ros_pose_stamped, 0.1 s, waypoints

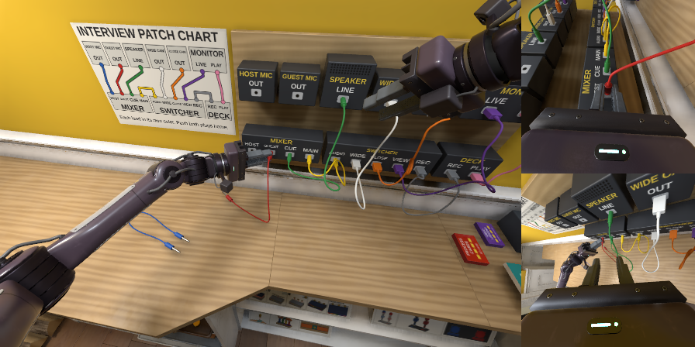R 487 -225 464, 57 42 -71, -2 -86 -52, 30. L 639 -43 236, 33 -94 -7, 2 8 -100, 12. Base. Head -2 44. Camera 135 -4 655, 72 -3 -70, -4 -100 0
right_pose: {position: {x: 0.4867, y: -0.2248, z: 0.4637}, orientation: {x: -0.920, y: 0.087, z: -0.285, w: 0.253}}
right_gripper: {position: 0.0295}
left_pose: {position: {x: 0.6394, y: -0.0434, z: 0.2355}, orientation: {x: -0.103, y: 0.723, z: -0.670, w: 0.129}}
left_gripper: {position: 0.0121}
base: {forward: 0.0000, left: 0.0000, turn_left: 0.000}
head: {pan: -0.042, tilt: 0.768}

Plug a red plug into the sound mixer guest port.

right_pose: {position: {x: 0.4874, y: -0.2248, z: 0.4635}, orientation: {x: -0.920, y: 0.089, z: -0.284, w: 0.257}}
left_pose: {position: {x: 0.6487, y: -0.0433, z: 0.2358}, orientation: {x: -0.107, y: 0.724, z: -0.669, w: 0.130}}
left_gripper: {position: 0.0000}
base: {forward: 0.0004, left: -0.0001, turn_left: 0.000}
head: {pan: -0.042, tilt: 0.776}
